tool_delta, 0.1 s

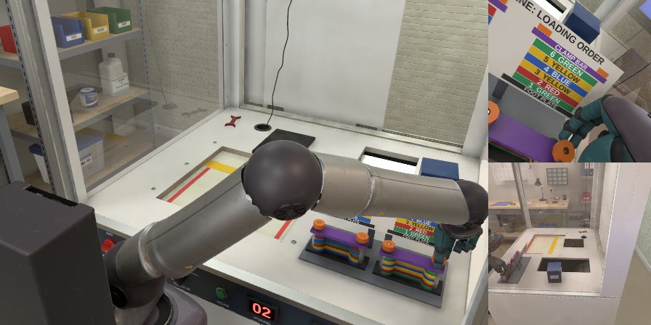R 413 601 676, 0 100 0, 56 0 83, 21, tips 14 28 125, 24 65 126, 6 64 126, -10 40 66, -21 39 60. Base. Camera 693, 0 49 87, 100 -1 0

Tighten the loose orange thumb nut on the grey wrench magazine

R500501500501500522484t502514495i499494497m500496497r500500497l501500497 B500500500
